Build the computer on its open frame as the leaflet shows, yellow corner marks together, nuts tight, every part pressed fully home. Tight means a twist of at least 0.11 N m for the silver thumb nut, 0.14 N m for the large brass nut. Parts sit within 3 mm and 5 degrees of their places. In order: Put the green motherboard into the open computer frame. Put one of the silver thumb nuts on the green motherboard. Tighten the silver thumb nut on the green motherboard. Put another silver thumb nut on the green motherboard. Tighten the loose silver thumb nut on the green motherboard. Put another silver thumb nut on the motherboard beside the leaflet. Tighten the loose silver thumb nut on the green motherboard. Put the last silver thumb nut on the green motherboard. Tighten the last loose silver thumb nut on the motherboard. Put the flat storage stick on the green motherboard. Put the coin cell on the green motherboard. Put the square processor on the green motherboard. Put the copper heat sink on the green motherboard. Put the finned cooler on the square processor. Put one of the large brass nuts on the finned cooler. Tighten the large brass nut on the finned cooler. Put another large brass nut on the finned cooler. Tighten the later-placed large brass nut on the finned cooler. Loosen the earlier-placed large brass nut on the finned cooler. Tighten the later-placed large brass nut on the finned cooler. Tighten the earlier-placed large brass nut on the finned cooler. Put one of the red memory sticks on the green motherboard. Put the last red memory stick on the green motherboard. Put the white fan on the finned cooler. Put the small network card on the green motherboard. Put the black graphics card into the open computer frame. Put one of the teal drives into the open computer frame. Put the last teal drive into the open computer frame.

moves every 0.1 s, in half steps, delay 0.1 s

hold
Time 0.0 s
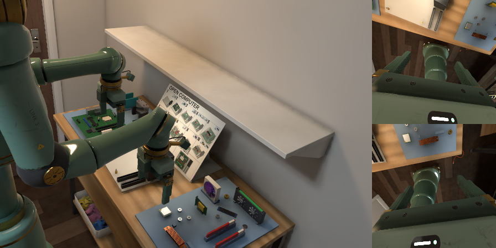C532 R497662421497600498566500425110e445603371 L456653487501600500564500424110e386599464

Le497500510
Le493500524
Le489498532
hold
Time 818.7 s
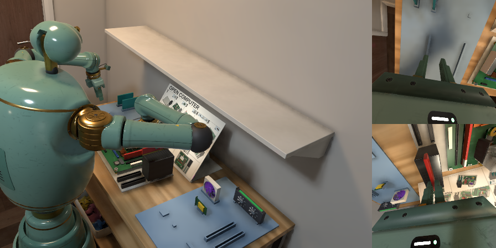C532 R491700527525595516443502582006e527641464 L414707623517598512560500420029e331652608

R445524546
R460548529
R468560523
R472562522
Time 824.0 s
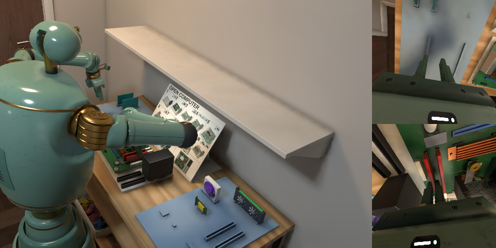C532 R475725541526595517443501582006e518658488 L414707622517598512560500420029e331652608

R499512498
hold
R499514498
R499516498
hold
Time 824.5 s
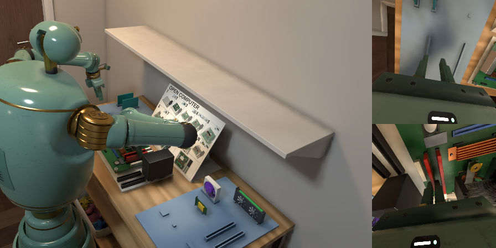C532 R475726541526595517443501582006e518658488 L414707622517598512560500420029e331652608

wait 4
R499514498
R499510498
R499506498
R500502500
R500498500
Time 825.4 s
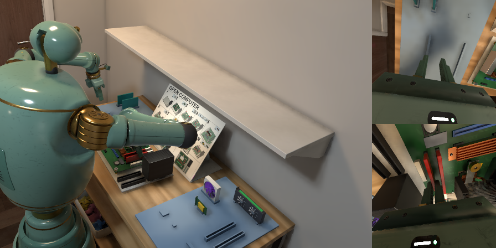C532 R475726541526595517443501582006e518658488 L414707623517598512560500420029e331652608

R500496500
hold
hold
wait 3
R500496500500500500514
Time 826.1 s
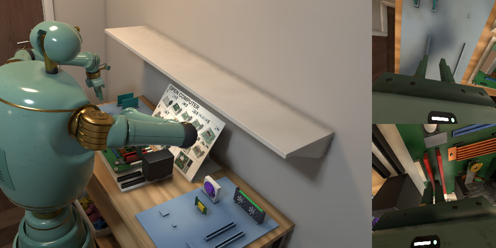C532 R475726541525595516443501582006e518658488 L414707623517598512560500420029e331652608

R500496500500500500505
hold
hold
hold
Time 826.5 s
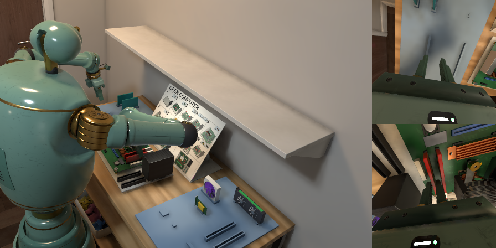C532 R475725541525595516443501582011e518657488 L414707623517598512560500420029e331652608

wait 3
R500492500
R500484500
R499476498
R500470496500500500505
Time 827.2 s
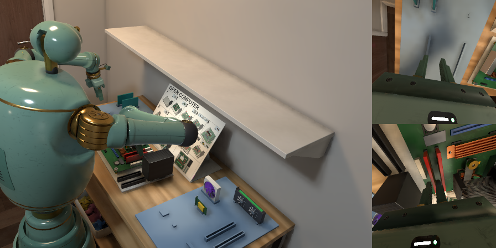C532 R475723541525595516443501582011e518656488 L414707623517598512560500420029e331652608

R511460489
R521454483
R528452478
R530452477
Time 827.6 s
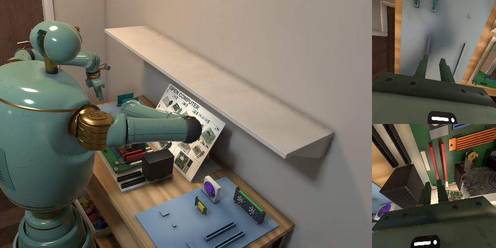C532 R478714539525595517443501582016e521650485 L414707623517598512560500420029e331652608

R527450476
R527454476498500501511
R541472468
R557492460499498498521
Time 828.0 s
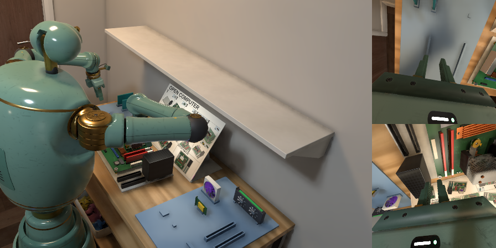C532 R484704534525595516443501582027e524642476 L414707623517598512560499420029e331652608

R562500456500496500500
R562500456500496500510
R562500456
R562500456500498500511
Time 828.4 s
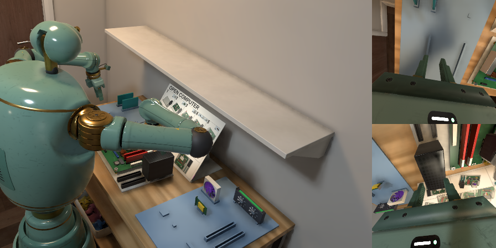C532 R498704524524595517441501581048e527643458 L414707623517598512560499420029e331652608

R563500458500498500500
R565500457499498498511
R565500457499496498500
R566500454500496500507
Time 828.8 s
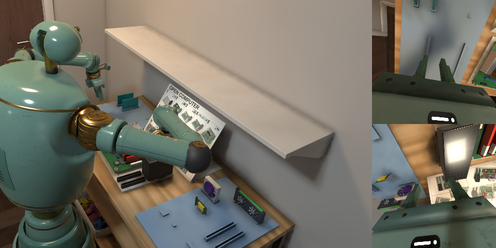C532 R512704515524595517439501579070e525644439 L414707623517598512560499420029e331652608

R567504458
R568508464500500500506
R565510470
R566510472499502498507
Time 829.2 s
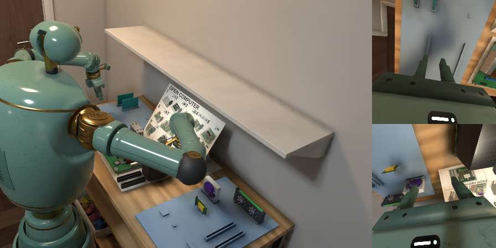C532 R527705506523596518438501579083e521643426 L414707623517598512560500420029e331652608

R566510472
R564510472500500500506
R564510472
R562512473
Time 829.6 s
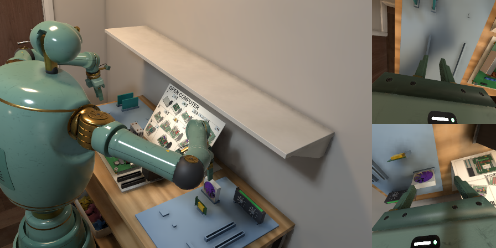C532 R542708501523596517438501579096e519643421 L414707623517598512560500420029e331652608

R550524484
R535538497
R518540502
R504534500
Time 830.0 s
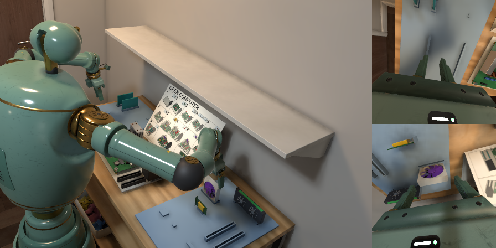C532 R552714498523596517438501579096e519644421 L414707623517598512560500420029e331652608

R497526499
R497518499
hold
R500502500
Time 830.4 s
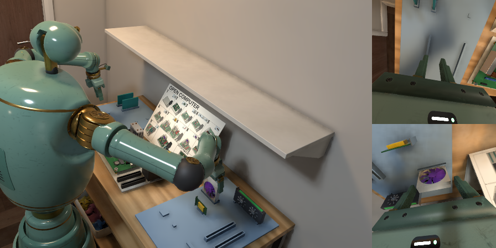C532 R552720498524596517439501579096e519646423 L414707623517598512560500420029e331652608

hold
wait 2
R499498498502500499494
R499498498502502499488
R499498498
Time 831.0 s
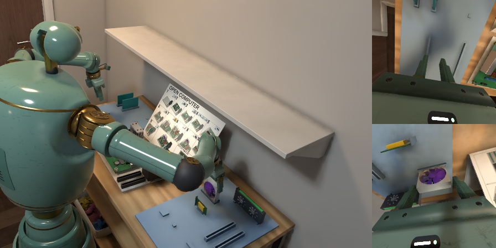C532 R552720498524595518439501579083e519646422 L414707623517598512560500420029e331652608

hold
R500500500500500500494
hold
hold
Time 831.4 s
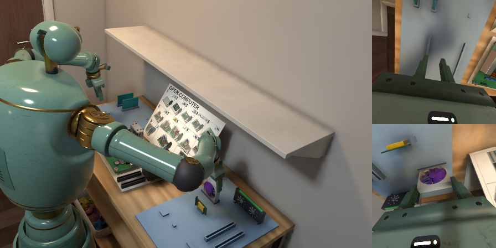C532 R552719498524595518439501579080e519646422 L414707623517598512560500420029e331652608

R499500498500500500490
R499500498500500500490
R500500500498500501490
hold
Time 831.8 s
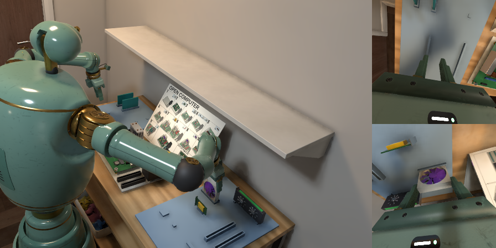C532 R552720498524595518439500579079e519646422 L414707623517598512560500420029e331652608

hold
R499500498
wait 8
R499500498
hold
hold
R497476499
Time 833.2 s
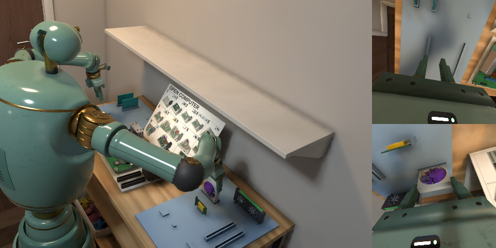C532 R552719498524596518439500579079e519646422 L414707623517598512560500420029e331652608

R494452500
R477446503
R462452507
R455456507
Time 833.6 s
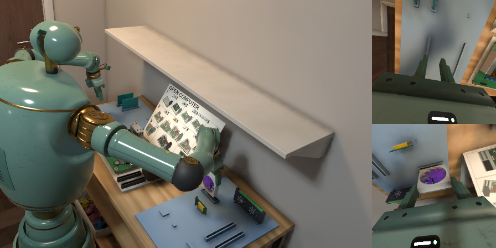C532 R549710498524596517439501579079e518644420 L414707623517598512560500420029e331652608

R453458506
R454458503500500500500
R452458504
R448462514500502500500
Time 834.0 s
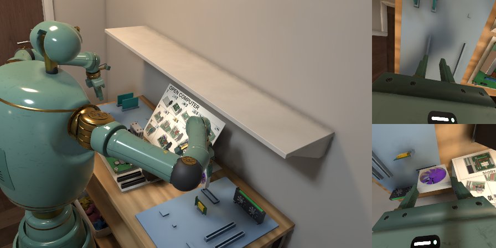C532 R539701499524595517439501579079e517642418 L414707623517598512560500420029e331652608

R443464529500504500500e513490523
R441466536500504500500
R441468536500506500500
R438470538501506502500
